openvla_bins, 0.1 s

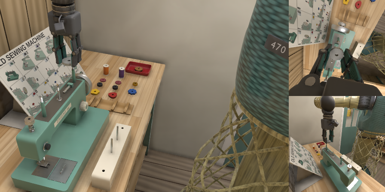R -244 -125 815, -8 81 59, 97 20 -14, 40. Base. Camera 694, 9 -81 -58

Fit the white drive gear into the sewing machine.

125 135 118 128 128 128 72 128 128 128
